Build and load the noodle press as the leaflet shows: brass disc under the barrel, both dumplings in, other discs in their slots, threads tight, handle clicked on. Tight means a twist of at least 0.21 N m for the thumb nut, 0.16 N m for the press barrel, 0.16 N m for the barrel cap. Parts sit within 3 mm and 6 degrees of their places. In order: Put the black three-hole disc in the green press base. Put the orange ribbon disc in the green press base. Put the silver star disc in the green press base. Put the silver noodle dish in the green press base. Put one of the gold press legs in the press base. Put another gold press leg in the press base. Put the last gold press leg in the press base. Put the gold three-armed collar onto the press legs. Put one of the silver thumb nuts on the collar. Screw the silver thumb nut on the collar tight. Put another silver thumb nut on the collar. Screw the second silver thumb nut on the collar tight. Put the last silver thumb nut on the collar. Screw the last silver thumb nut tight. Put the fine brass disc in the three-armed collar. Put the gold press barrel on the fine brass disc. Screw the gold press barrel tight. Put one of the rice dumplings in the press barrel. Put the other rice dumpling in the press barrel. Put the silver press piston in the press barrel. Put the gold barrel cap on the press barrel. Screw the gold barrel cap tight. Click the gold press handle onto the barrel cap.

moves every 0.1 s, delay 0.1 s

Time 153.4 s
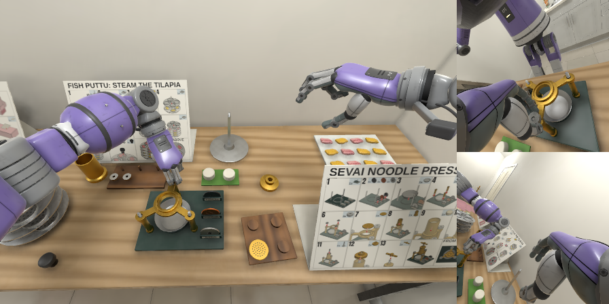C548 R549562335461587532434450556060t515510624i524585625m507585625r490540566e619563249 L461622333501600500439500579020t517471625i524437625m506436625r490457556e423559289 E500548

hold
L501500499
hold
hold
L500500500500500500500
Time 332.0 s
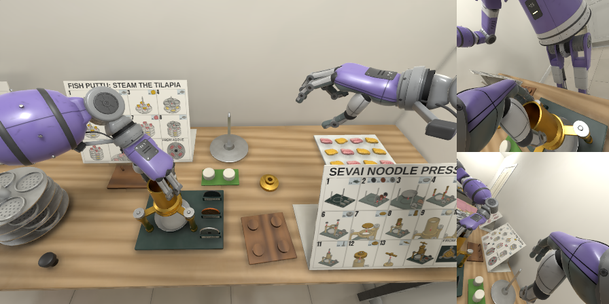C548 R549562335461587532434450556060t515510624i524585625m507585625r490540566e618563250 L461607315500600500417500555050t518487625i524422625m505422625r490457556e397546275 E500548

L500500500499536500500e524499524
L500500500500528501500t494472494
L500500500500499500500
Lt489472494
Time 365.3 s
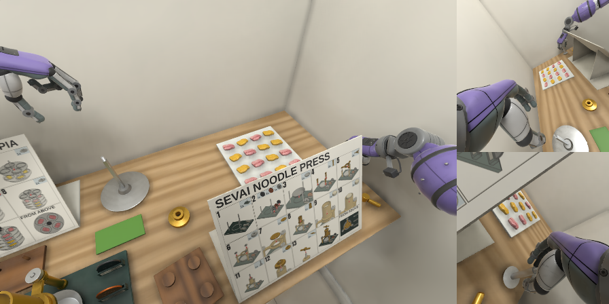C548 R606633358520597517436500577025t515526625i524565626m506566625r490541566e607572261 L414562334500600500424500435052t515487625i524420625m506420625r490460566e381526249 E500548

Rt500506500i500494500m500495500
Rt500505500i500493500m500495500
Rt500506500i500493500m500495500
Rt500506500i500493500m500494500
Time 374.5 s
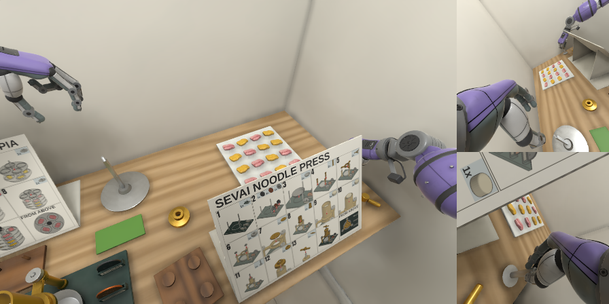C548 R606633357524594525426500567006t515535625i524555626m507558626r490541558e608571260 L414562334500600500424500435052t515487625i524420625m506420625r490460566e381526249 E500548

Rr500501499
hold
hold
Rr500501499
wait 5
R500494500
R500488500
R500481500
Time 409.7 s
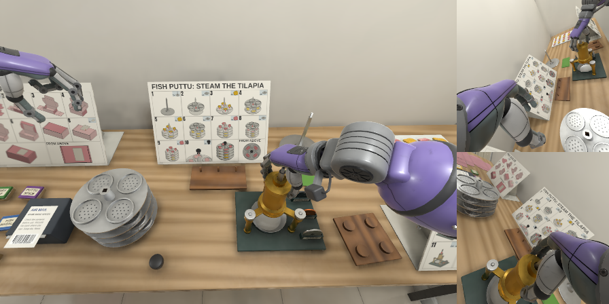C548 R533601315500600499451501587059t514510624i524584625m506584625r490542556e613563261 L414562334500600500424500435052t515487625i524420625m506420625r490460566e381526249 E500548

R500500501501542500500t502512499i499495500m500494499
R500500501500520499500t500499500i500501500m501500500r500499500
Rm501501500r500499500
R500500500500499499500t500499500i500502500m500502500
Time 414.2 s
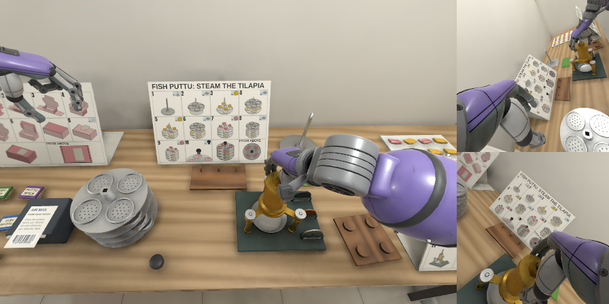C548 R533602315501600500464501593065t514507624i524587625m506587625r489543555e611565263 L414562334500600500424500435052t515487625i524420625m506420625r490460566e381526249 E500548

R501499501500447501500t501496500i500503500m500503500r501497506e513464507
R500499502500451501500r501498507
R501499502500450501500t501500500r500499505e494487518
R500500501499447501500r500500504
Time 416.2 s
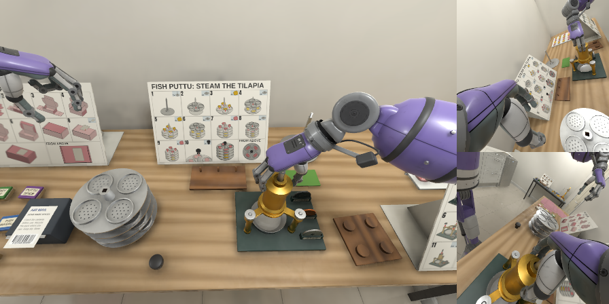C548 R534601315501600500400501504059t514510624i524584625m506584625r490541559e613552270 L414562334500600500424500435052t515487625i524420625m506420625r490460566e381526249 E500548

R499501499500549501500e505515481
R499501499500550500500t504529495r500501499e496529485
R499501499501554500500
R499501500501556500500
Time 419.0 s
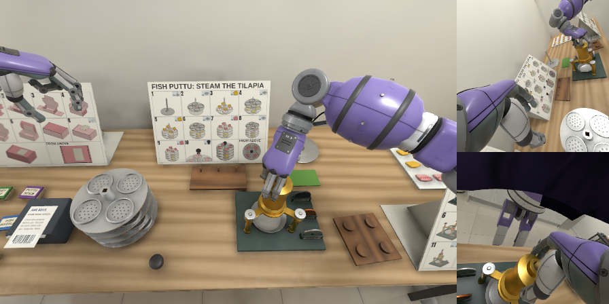C548 R533602315500600500440500420060t514510625i524585625m507585625r490540564e598553285 L414562334500600500424500435052t515487625i524420625m506420625r490460566e381526249 E500548

R500500499501556500500t502529495i499486499m499486498r500500497e539498465
R500500499501557500500r500500497
R500501499500557501500t503528495r500500497
R500501500500554501500r500501497
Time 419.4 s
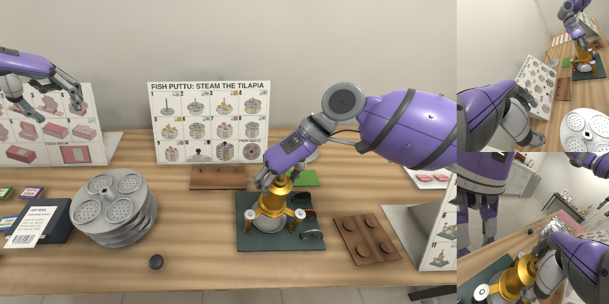C548 R533601315501600500403501477059t514510625i524584625m506584625r490540561e609552274 L414562334500600500424500435052t515487625i524420625m506420625r490460566e381526249 E500548

R500501499500551500500
R499501499500549500500e509508480
R499501499501550500500r500501498e499524483
R499501499501552500500
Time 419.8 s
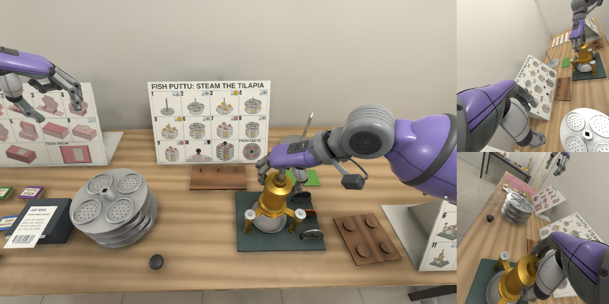C548 R534602315500600499418501557059t514510624i524584625m506584625r490541558e616555262 L414562334500600500424500435052t515487625i524420625m506420625r490460566e381526249 E500548

R499501500501555500500
R499501500500557500500
R499500500500549500500
R499500500500530499500
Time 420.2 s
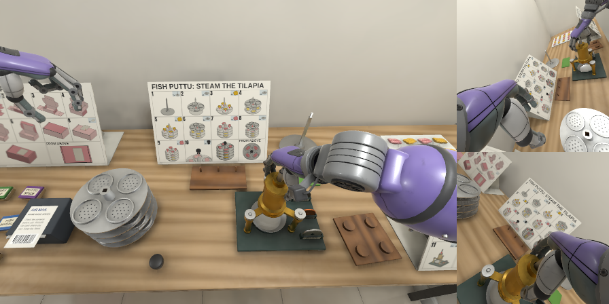C548 R533602315499600500471500596059t514510624i524584625m506584625r490542556e611564264 L414562334500600500424500435052t515487625i524420625m506420625r490460566e381526250 E500548

Rt505529495i498486499r500501500
hold
R499500501500500499500
hold
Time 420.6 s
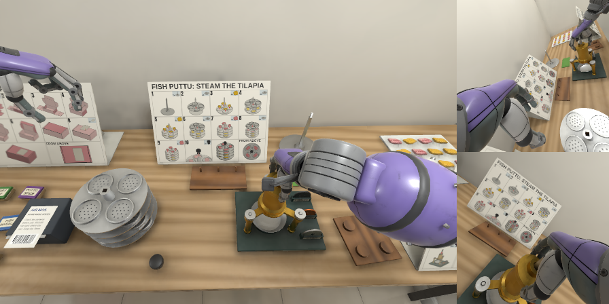C548 R533602315500600500497500600059t514510624i523584625m506584625r490543556e605570267 L414562334500600500424500435052t515487625i524420625m506420625r490460566e381526249 E500548

hold
R500500500500500500500
hold
hold
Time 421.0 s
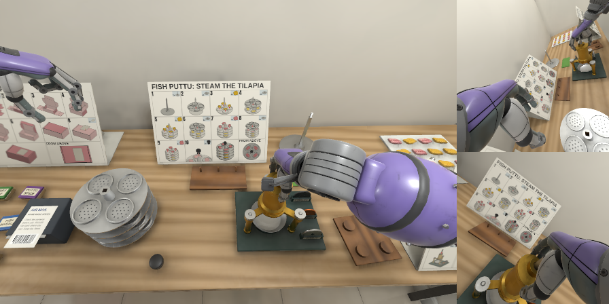C548 R534602315499600500498500600059t515510624i523584625m506584625r490543556e605570267 L414562334500600500424500435052t515487625i524420625m506420625r490460566e381526249 E500548

hold
R500500500
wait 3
R499500500500499500500t502523497i499488499m501489498
Rt501509500i500496500m500496500
R499500501500499500500t500499500i500501500m500501500
R499500500500495499500t500499500i500501500m500501500
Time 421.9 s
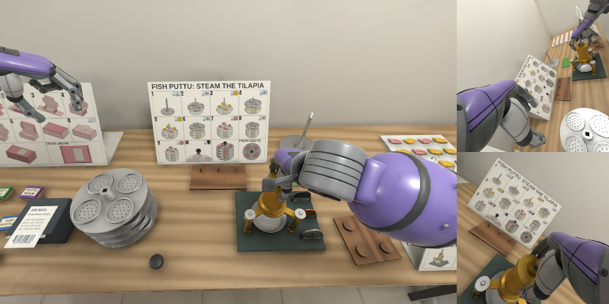C548 R534602315500600500497500600060t515510624i523585625m506584626r490543556e605570266 L414562334500600500424500435052t515487625i524420625m506420625r490460566e381526249 E500548

R499501500500475499500t500499500i500502500m500502500
R500501500499455500500t500499500i500502500m500502500
R501500500499446500500t500495500i500505500m500505500r500500501
R501500500500445501500t500494500i500505500m500505500r500498505e521466494
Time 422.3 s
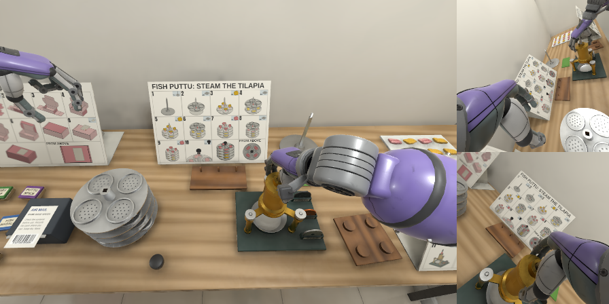C548 R533602315501600499464501593065t515507625i523587626m506587626r490543556e611564263 L414562334500600500424500435052t515487625i524420625m506420625r490460566e381526249 E500548

R501500501500447501500t500496500i500502500m501503500r500497506e513464505
R501499502500451501500r500498506
R501498502500450501500r500499505
R500500500499448501500
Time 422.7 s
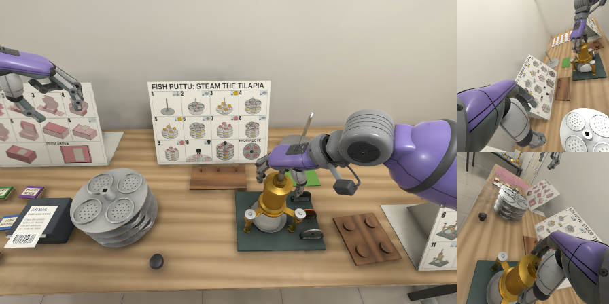C548 R534602315502600501406501535074t515502625i523591626m506591626r490540563e616551266 L414562334500600500424500435052t515487625i524420625m506420625r490460566e381526250 E500548

R500499500499446501500r500500502e479502530
R499500500499445500500t500501500
R499500500499443500500
R500499500499441500500
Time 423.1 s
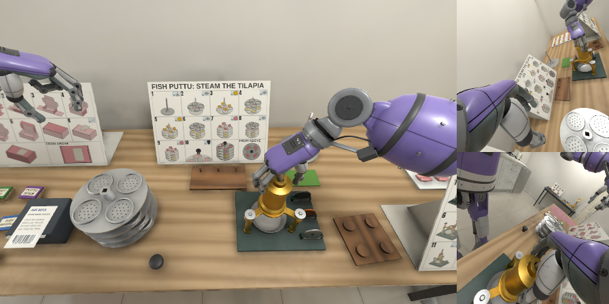C548 R534602315500600501409500459073t515502624i523591626m506591626r490540566e605553279 L414562334500600500424500435052t515487625i524420625m506420625r490460566e381526249 E500548

R500499500499450499500t500504500i501496500m500496500
R500500500500473499500t500509500i501491500m500490500
R500500500500491499500t500503500i500499500m500499500
Rt500511500i499496500m500496499r500500499
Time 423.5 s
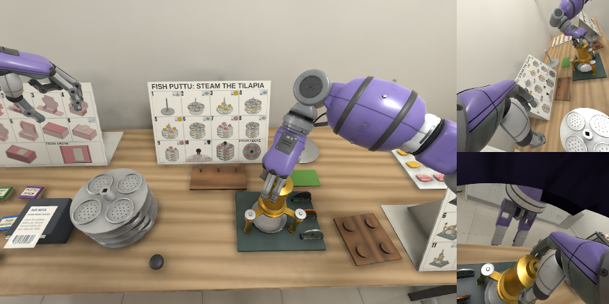C548 R533602315499600500444500417065t515506625i524586626m506586626r490540566e596553286 L414562334500600500424500435052t515487625i524420625m506420625r490460566e381526249 E500548

R501500500500510499500t501520498i499492499m500492498r500500497e506497496
R500501500500531499500t502528496i499487499m499487497
R500501499500549500500m499488498r500500497
R500500499500557500500t502529495i499485499m500486498r500500497
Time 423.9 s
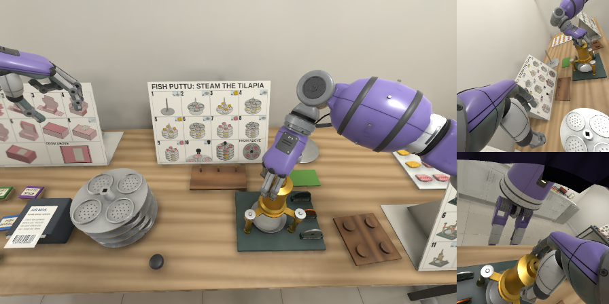C548 R534602315501600500430501429059t515510624i524585625m506584625r490540563e599553284 L414562334500600500424500435052t515487625i524420625m506420625r490460566e381526249 E500548

R500500499500557500500m500486498e534493465
R500500499500555501500r500500497
R500500499501552501500
R499501499501552500500r500501497e515504475
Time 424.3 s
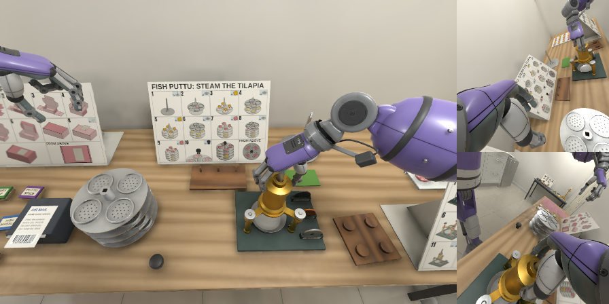C548 R534602315501600500400501502059t514510625i524584625m506584625r490540560e613551270 L414562334500600500424500435052t515487625i524420625m506420625r490460566e381526249 E500548

R499501499500552500500e505520479
R499501499500552500500e496531485
R499501500501554500500t504529495r500501499
R499501500501556500500
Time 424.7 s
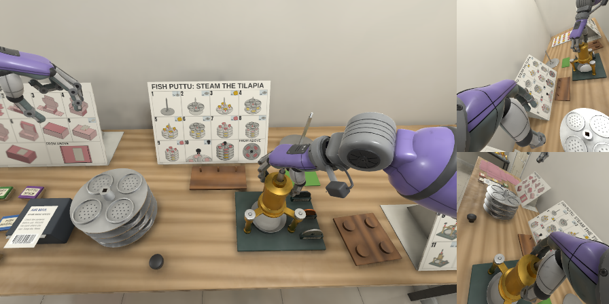C548 R533602315501600499428501569059t513510624i524584625m506584625r490541557e616557262 L414562334500600500424500435052t515487625i524420625m506420625r490460566e381526249 E500548

R500501500501557500500t505526496i499487499m500487498r500501499
R499500500500542499500t502512499i499494500m500494499e472524518
R499500500500519499500t499500500i499500500m500501500r500499501
Rt500499500i500501500r500499501
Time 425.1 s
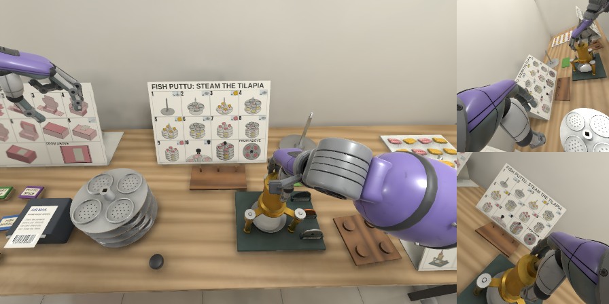C548 R533602315499600500493500600059t513510624i524584625m506584625r490542556e606569266 L414562334500600500424500435052t515487625i524420625m506420625r490460566e381526249 E500548

R500501500500498499500t501499500i500502500m500502500
R500501500500482499500t501499500i500502500m500502500
R500501500500460499500t500497500i500504500m500504500
R501500500500447500500t501494500i500505500m500506500r500499504
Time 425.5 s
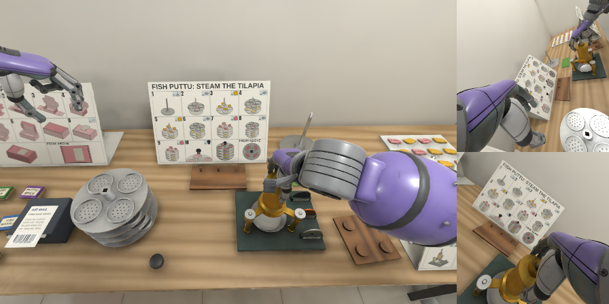C548 R533602315500600500487500599064t513507624i524586625m506587625r490541557e607568266 L414562334500600500424500435052t515487625i524420625m506420625r490460566e381526250 E500548

R502499500499445501500m500503500r500499506
R501499501500446501500t502498500i500501500r500499506e515465504
R500499502500449501500r500500505e506468513
R501499503500450501500
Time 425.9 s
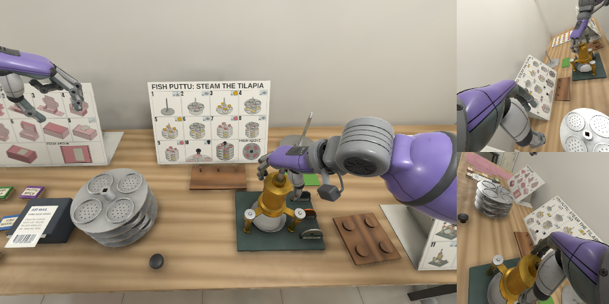C548 R533602314501600499422501562074t514502624i524591625m506591625r490540562e616555263 L414562334500600500424500435052t515487625i524420625m506420625r490460566e381526250 E500548

R500498502500450501500
R500501500499448501500r500500501
R500499500500444501500
R499499500500443500500
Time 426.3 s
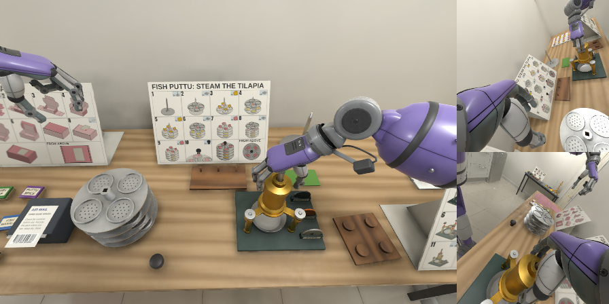C548 R534602315501600500400501495073t515503624i524591625m506591625r490540566e612552271 L414562334500600500424500435052t515487625i524420625m506420625r490460566e381526250 E500548

R499499501500442499500
R500499500499445499500t500503500i500498500m500497500e462498536
R500499500499465499500t500508500i500492500m500491500
Rt500503500i500499500m500499500
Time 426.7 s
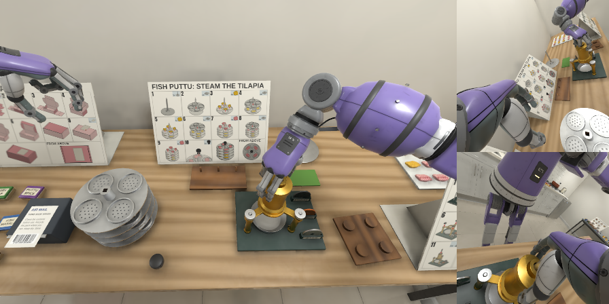C548 R533602315499600500435500424072t515503624i524590625m506590625r490540566e598553285 L414562334500600500424500435052t515487625i524420625m506420625r490460566e381526250 E500548

R501500500t501511500i500495500m500496500r500500498
R501500500500505499500t501520499i499492500m500492499r500500497
R500501500500524500500t502528496i499487499m500487498r500500497
R500501499500545500500m500489498r500500497
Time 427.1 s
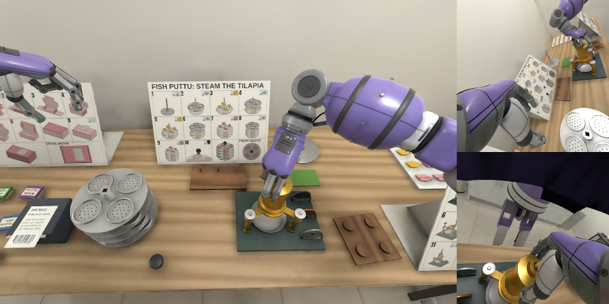C548 R534602315500600500442500418061t515509625i524585626m506585625r490540564e596552287 L414562334500600500424500435052t515487625i524420625m506420625r490460566e381526249 E500548

R500500499500555500500t502529495i499485499m500487498r500500497e537497466
R500500499500558500500r500500497
R500501499500556500500r500500497
R500501499500554501500r500501497
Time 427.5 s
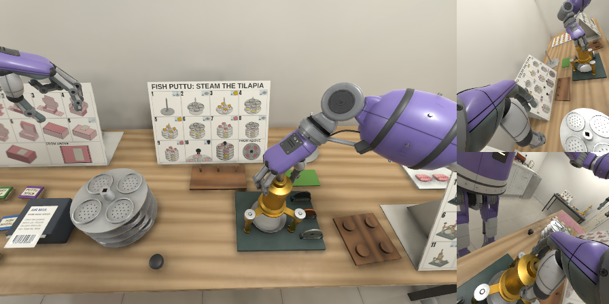C548 R534602315501600500401501487059t514510625i524584625m506584625r490540560e612551271 L414562334500600500424500435052t515487625i524420625m506420625r490460566e381526249 E500548

R500501499501552501500
R499501499501552500500e509514477
R499501499500551500500r500501499e498531483
R499501500500553500500
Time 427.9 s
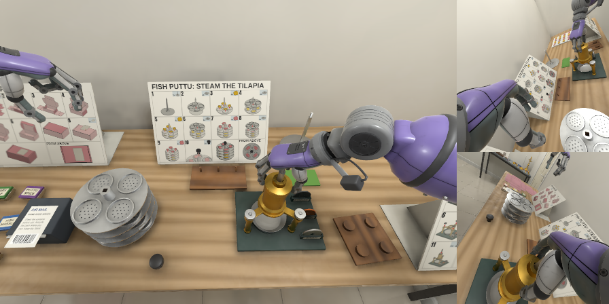C548 R534602315501600500418501557059t514510624i524584626m506584625r490541557e616556262 L414562334500600500424500435052t515487625i524420625m506420625r490460566e381526250 E500548

R499501500501556500500
R499501500501559500500t504528495m500486497r499501499
R499500500501549500500e469529518
R499500501500528500500
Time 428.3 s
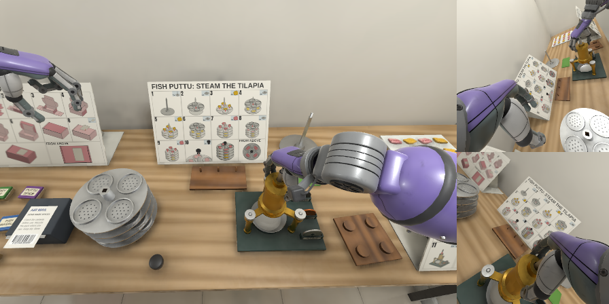C548 R533602315499600500483500599059t514510624i524584626m506584625r490543556e607568266 L414562334500600500424500435052t515487625i524420625m506420625r490460566e381526249 E500548

hold
hold
Rt505529495m500487498
Rt503516498i499492499m500493499
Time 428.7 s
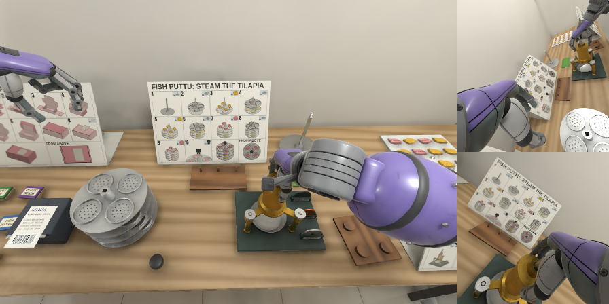C548 R533602315500600500497500600059t514510624i524584626m506584625r489543556e605569267 L414562334500600500424500435052t515487625i524420625m506420625r490460566e381526249 E500548

R499500500500499499500t500502500i500499500m500499500
Rt500499500i500501500m500501500
R500500500500499500500t500499500i500502500m500502500
R500500500500488500500t500499500i500502500m500502500
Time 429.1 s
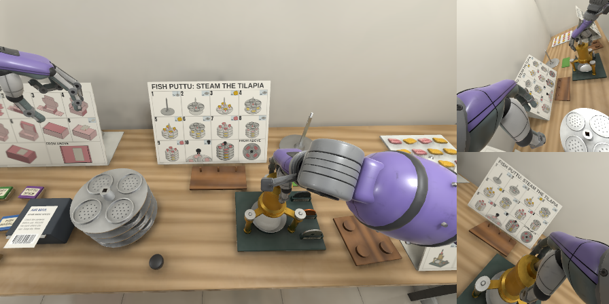C548 R533602315500600500496500600063t514507624i524585626m506585625r489543556e605569267 L414562334500600500424500435052t515487625i524420625m506420625r490460566e381526249 E500548

R500501500500467500500t500498500i500503500m500503500
R501501500500450500500t500494500i500506500m500506500r500499503
R502500500499445500500t501495500i500504500m501504500r500499505
R501499500500445501500t501497500r501499505e517468498
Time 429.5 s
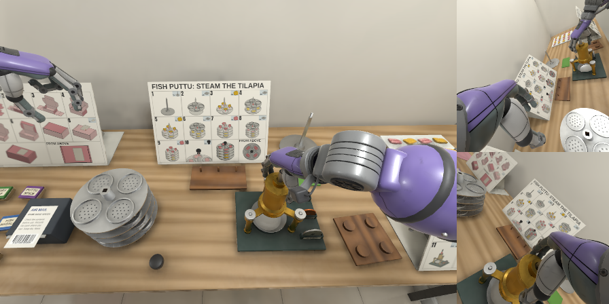C548 R533603315501600500448501585072t514503624i524590626m506590625r489542558e612562263 L414562334500600500424500435052t515487625i524420625m506420625r490460566e381526249 E500548

R500498501500447502500t501500500r501499505
R501498502500449501500r500499505
R500499502500447501500r500499504
R500500501499445501500
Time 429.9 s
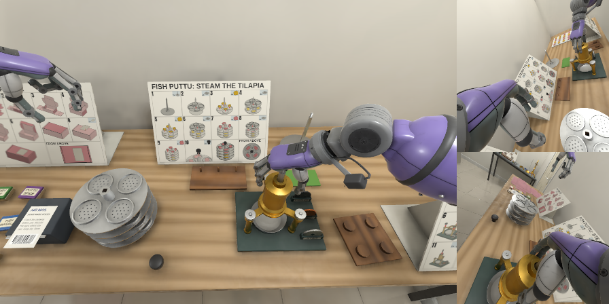C548 R534602315501600501401501517074t515502624i524591626m507591625r490540565e614553267 L414562334500600500424500435052t515487625i524420625m506420625r490460566e381526249 E500548

R499500500499444501500
R499499500499442500500
R499500500500442500500e463499538
R500500500500444500500t500503500i499498500m500498500
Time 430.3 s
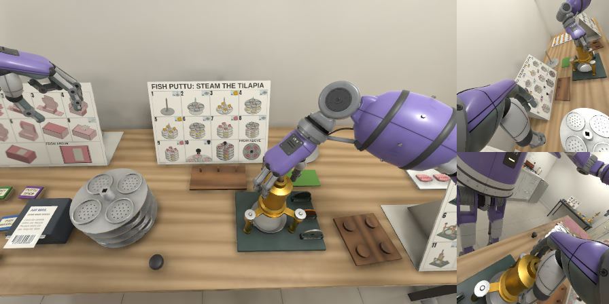C548 R533602315499600501420500439074t515502624i524591626m507591625r490540566e602555281 L414562334500600500424500435052t515487625i524420625m506420625r490460566e381526249 E500548

R500499500500463499500t500508500i499493500m500492500e474493524
R500500500t500513500i500489500m500488500
Rt500511500i500489500m500489500
R501500500500503499500t500506500i500501500m499500500
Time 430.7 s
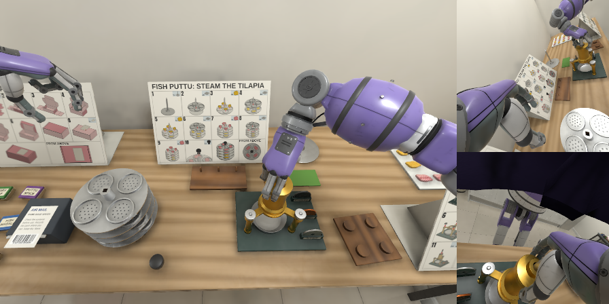C548 R533602315500600500444500417061t515508624i524584626m507584625r490540566e596554287 L414562334500600500424500435052t515487625i524420625m506420625r490460566e381526249 E500548

R501500500500522499500t501517499i499496500m500496499r500500497
R501501500500543500500t503527497i499491500m500491498
R501500499500555500500t503527496i499488499m500489497r500500497
R500500499500558500500t503529495i499485498m500485497r500500497e537495463
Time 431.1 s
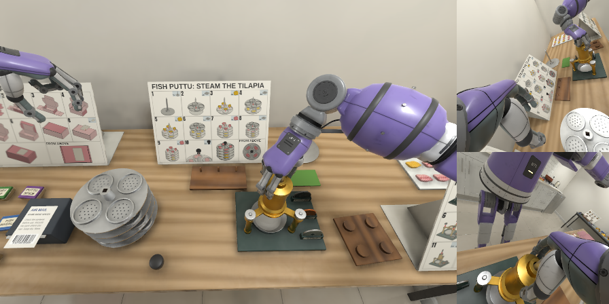C548 R534602315501600500411501455059t514510624i524585626m506584625r490540563e605554278 L414562334500600500424500435052t515487625i524420625m506420625r490460566e381526249 E500548

R500500499500556501500
R500500499500555501500r500500497
R500500499500549501500r500501497
R499500499501541501500
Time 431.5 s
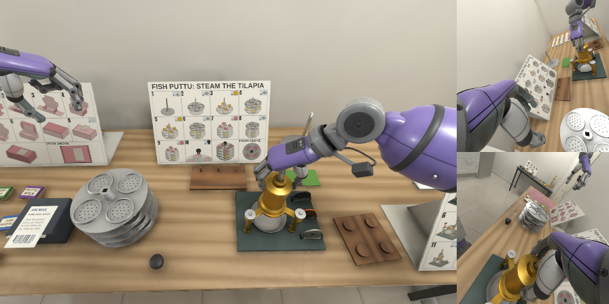C548 R534602315501600500403501523059t514510624i524584625m507584625r490540559e614552268 L414562334500600500424500435052t515487625i524420625m506420625r490460566e381526249 E500548

R499500499501536501500
R499500499500535501500t505529495i498486499r500501498
R499500499500534500500
R499500499500535500500
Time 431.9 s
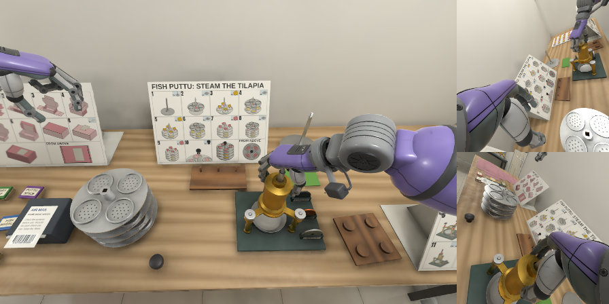C548 R534602315500600499427501569059t514510624i524584625m507584625r490542557e617552263 L414562334500600500424500435052t515487625i524420625m506420625r490460566e381526249 E500548

R499500500501535500500
R499500500501535500500
R499500500501536500500e481519514
R500500500500536500500t509528495m499485497r500501499
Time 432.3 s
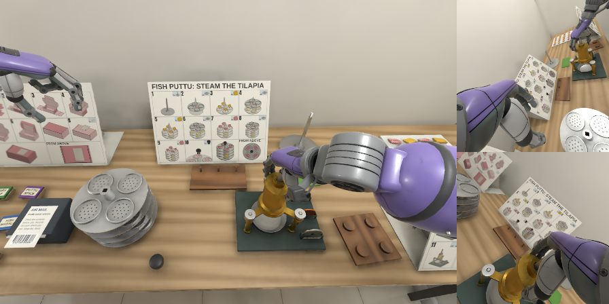C548 R533602315500600500473500596058t508511624i525584625m508585625r490542556e612561266 L414562334500600500424500435052t515487625i524420625m506420625r490460566e381526250 E500548

R500500500500496500500t514528496m498484497
Rt517528496i497486499
hold
Rt508529495m501488498
